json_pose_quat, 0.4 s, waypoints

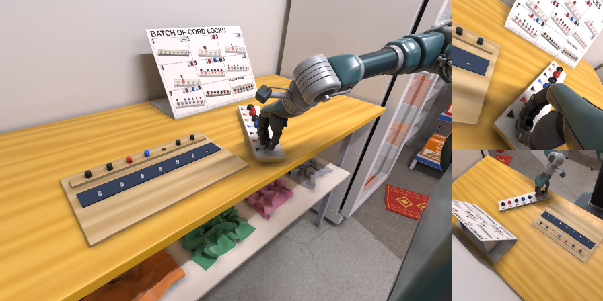R 440 -240 43, 0 0 -100, 91 -42 0, 17, tips 16 29 124, 24 60 126, 6 63 125, -10 42 58, -21 41 52. Base. Camera 138 249 367, 57 -62 -53, -71 -70 4
{"arm": {"position": [0.440, -0.240, 0.043], "rotation": [0.001, -0.842, -0.540, -0.001], "gripper": 0.017, "thumb": [0.016, 0.029, 0.124], "index": [0.024, 0.060, 0.126], "middle": [0.006, 0.063, 0.125], "ring": [-0.010, 0.042, 0.058], "little": [-0.021, 0.041, 0.052]}, "base": [0.000, 0.000, 0.000]}

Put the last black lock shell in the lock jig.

{"arm": {"position": [0.440, -0.239, 0.036], "rotation": [0.001, -0.857, -0.516, -0.001], "gripper": 0.003, "thumb": [0.017, 0.037, 0.122], "index": [0.023, 0.055, 0.125], "middle": [0.006, 0.060, 0.124], "ring": [-0.010, 0.043, 0.058]}}
